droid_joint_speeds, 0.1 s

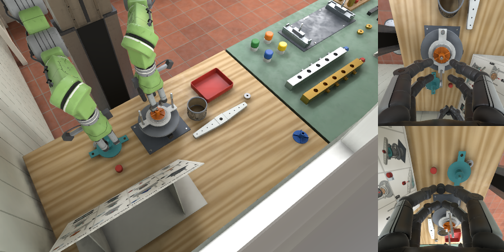R joints 3 2 55 55 127 147 -60, 544 -201 163, 0 10 -100, -100 0 0, 13, tips 18 -14 147, 18 15 146, -18 8 145, -18 -9 144. L joints -26 2 71 35 126 140 -28, 511 -14 192, -1 1 -100, 100 0 -1, 30, tips 18 24 146, 18 -23 146, -18 -22 146, -18 22 146. Torso joints 838. Base. Camera 1017 -221 901, -42 30 -85, 58 81 0

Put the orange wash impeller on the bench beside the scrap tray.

[0.40, 0.27, -0.48, -0.08, 0.37, -0.52, -0.04, 1.00, 0.000, 0.015, -0.012, 0.000, -0.014, -0.005, 0.000, -0.016, -0.006, 0.000, 0.000, 0.000, -0.06, 0.07, -0.40, 0.16, 0.24, -0.34, 0.30, 0.73, 0.000, 0.000, 0.000, 0.000, 0.000, 0.000, 0.000, 0.000, 0.000, 0.000, 0.000, 0.000, 0.000, 0.000, 0.000, 0.00]
